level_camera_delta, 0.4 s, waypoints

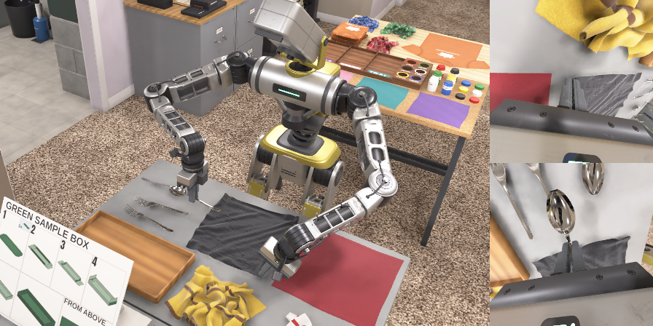R -114 1056 1234, 0 100 0, 47 0 88, 6. L 110 1111 975, -36 91 22, -78 -42 46, 2. Base. Camera 1952, 3 59 80, 100 -5 0

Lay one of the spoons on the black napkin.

R630515414500498500494 L500500500500500500498 B500500500
